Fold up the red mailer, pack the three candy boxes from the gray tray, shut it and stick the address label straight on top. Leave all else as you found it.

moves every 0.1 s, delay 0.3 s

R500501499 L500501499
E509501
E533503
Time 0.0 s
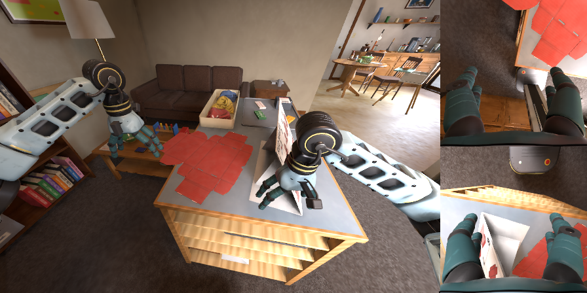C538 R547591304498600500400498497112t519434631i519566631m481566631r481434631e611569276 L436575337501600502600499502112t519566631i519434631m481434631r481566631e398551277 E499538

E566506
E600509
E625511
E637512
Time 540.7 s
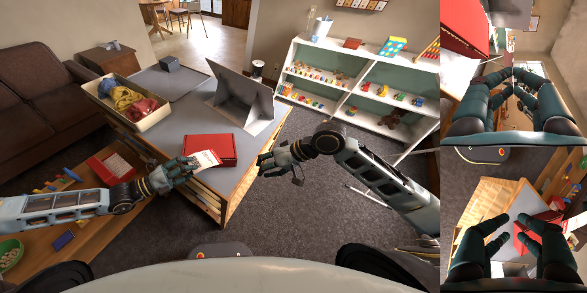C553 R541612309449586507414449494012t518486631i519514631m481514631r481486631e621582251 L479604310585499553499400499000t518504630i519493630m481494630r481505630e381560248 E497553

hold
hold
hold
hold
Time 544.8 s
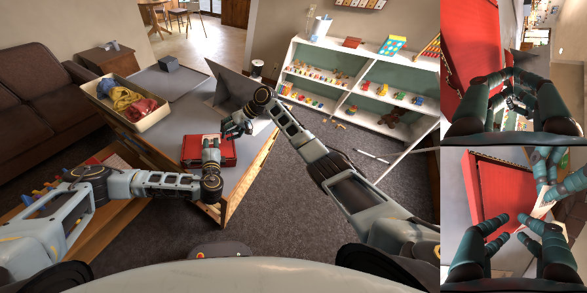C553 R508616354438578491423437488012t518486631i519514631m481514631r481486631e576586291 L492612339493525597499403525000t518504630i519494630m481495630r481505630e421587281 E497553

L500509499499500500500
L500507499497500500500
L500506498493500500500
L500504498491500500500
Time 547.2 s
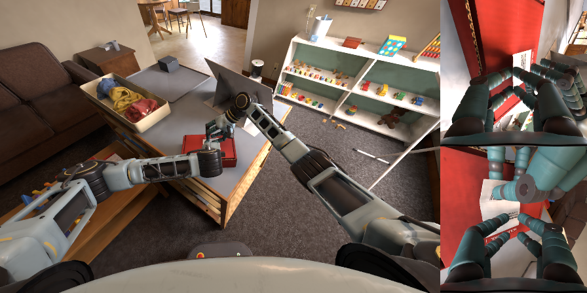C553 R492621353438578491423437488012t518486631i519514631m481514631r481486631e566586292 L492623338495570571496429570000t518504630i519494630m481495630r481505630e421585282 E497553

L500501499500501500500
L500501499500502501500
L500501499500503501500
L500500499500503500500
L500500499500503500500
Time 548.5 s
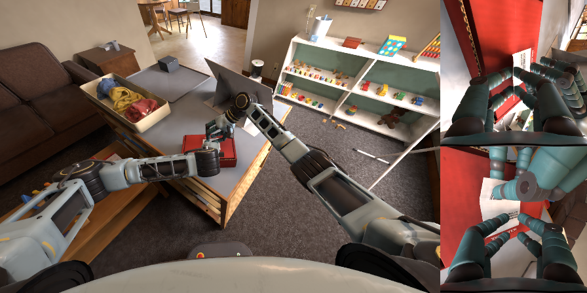C553 R492621353438578491423437488012t518486631i519514631m481514631r481486631e565586293 L492623338497570571500429570000t518504630i519494630m481495630r481506631e419584282 E497553

R498504499 L500501499500497500500
R498505498
R498505498 L500501499501497500500
R499505498
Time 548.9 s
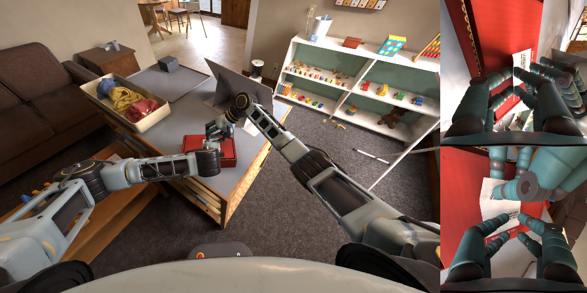C553 R491622353438578491423437488012t518486631i519514631m481514631r481486631e565586293 L492623338496570571499429570000t518504631i519494630m481495630r481505631e420584282 E497553

R499504499 L500501499500498500500
L500500499
Rt500499501 L500500499500499500500
hold
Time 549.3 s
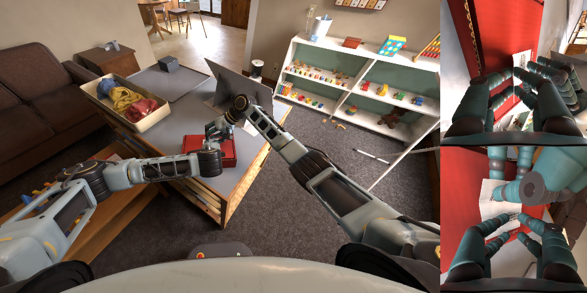C553 R491623353438578491423437488012t518486630i519514631m481514631r481486631e565587292 L492623338494570571497428570000t518504631i519494630m481495630r481505630e421584282 E497553

hold
Rr500498501
Rt500498501
Rt500497501 Lt500491496i500515492m500511495r500488494
Lt500499500i500500499m500501500r500499500
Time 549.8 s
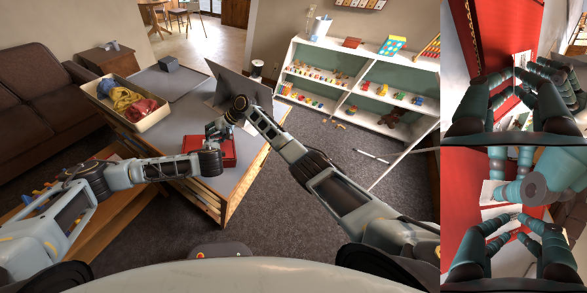C553 R491623353438578491423437488011t518487631i519514631m481514631r481487631e565587292 L492623338494570571496429570000t518504631i519494630m481495630r481505630e421585282 E497553

Rr500498501 Lt500502500i500498500m500498500r500502500
Lt500504500i500496500m500496500r500504500
Rt501497502r500497501 Lt500509500i500494500m500493500r500507500
Li500492500m500492500r500507500
Lt500505500i500493500m500497500r500504500
Rt500496501 Li500494500
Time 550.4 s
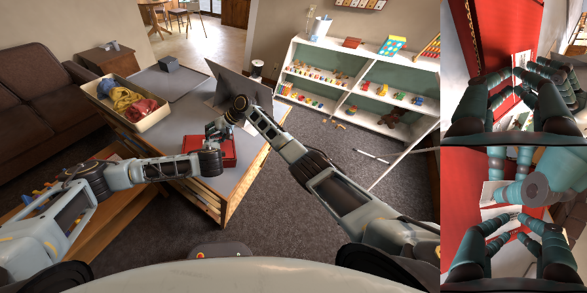C553 R491623353438578491423437488011t518487631i519514631m481514631r481487631e564587292 L492623338494570571496429570000t518506631i519491630m481492630r481508631e421585282 E497553

L500500498
L500498497i500497501
Rt500496501 L500495495i500498501m500500501
Rt500495501 L500493494
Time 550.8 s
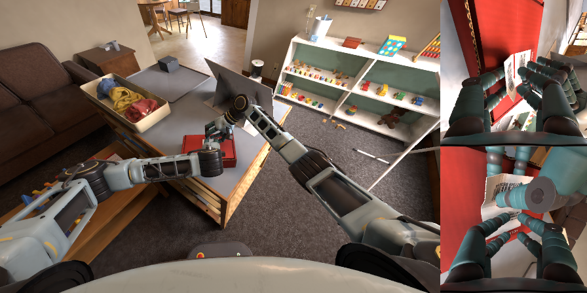C553 R491623353438578491423437488011t519487631i519514631m481514631r481486631e564587292 L492623338494570571496429570014t518514631i519484631m481486631r481513631e421585282 E497553

Rr500497501 L500491492
L500491492i500501500
L501491491i500502499
L501491490i500503499m500502499
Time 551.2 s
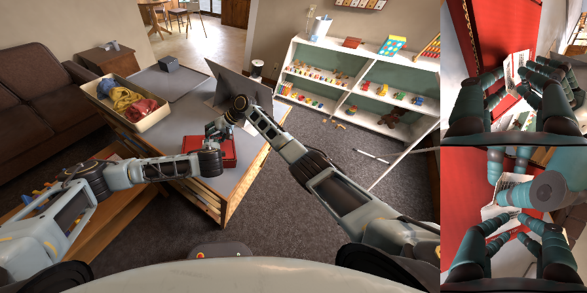C553 R491623353438578491423437489011t519487631i519514631m481514631r481486631e565587292 L492622337494570571496429570016t518514631i519481632m481486631r481513631e421584282 E497553

Rt499496501 L501491490i500503499
L501493491m500506497
Rt499495501 L500495492i500504500
L499497492
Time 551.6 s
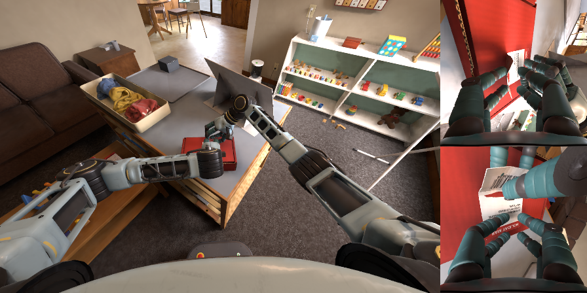C553 R491623353438578491423437489012t519486631i519514631m481514631r481486631e565587292 L492619335493570571496429570016t518514631i519482631m481482633r481513631e421584283 E497553

Rr500498500 L497495487
L494494481
L492492477m500502499
Rr500499500 L492492475
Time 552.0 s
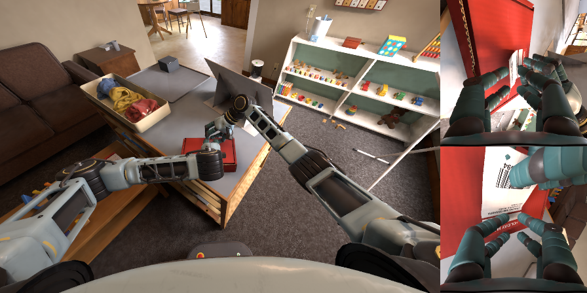C553 R491623353438578491423437489012t518486631i519514631m481514631r481486631e565587292 L492617332493570571496428570012t518514631i519485631m481486631r481513631e421584283 E497553

Rt500496502r500501500 L492492477
Rr500502500 L494494481
L496496487
hold
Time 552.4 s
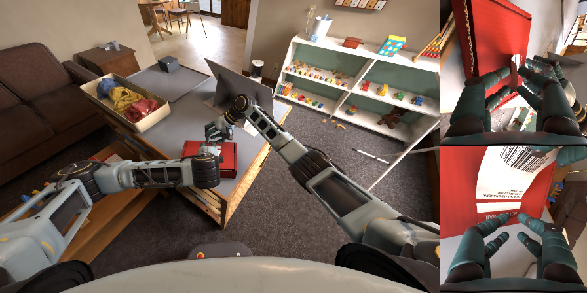C553 R491623353438578491423437489012t518486631i519514631m481514631r481484631e565587292 L490615326494570571496428570011t518514631i519487631m481487631r481514631e418584281 E497553

L499499496
Rt500498501
L500500498
hold
